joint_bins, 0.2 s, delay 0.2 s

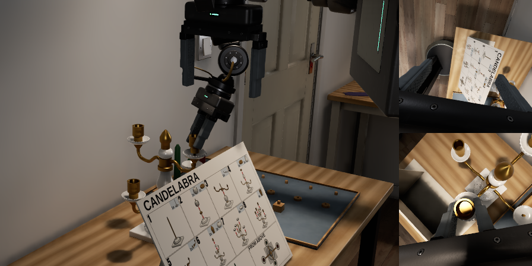R joints 93 26 -115 124 -56 -34 -29, 483 -126 1069, 38 21 -90, 49 -87 0, 29. L joints 138 42 -121 126 -73 30 -130, 419 295 1308, 0 0 -100, 87 -50 0, 110. Torso joints 930. Camera 399 1166 1507, 5 -95 -31, -100 -7 3

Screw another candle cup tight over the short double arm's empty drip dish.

128 129 128 127 129 128 127 41 128 128 128 128 128 128 128 255 128
